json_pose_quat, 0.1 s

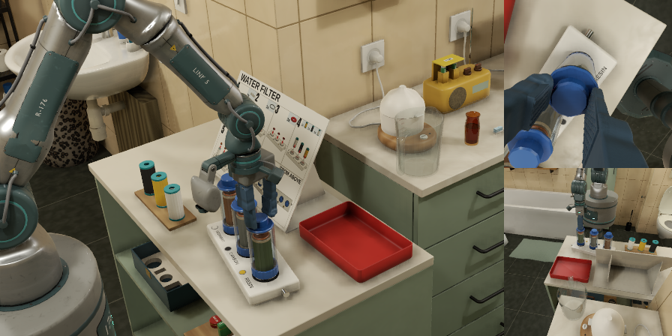R 491 121 967, -1 1 -100, -85 -53 0, 37. Base. Camera 394 -1164 1838, 7 86 -50, 99 -14 -10
{"arm": {"position": [0.491, 0.121, 0.967], "rotation": [0.001, -0.874, 0.485, 0.005], "gripper": 0.037}, "base": [0.000, 0.000, 0.000]}

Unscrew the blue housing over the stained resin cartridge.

{"arm": {"position": [0.498, 0.116, 0.969], "rotation": [0.001, -0.973, 0.230, 0.000], "gripper": 0.027}}
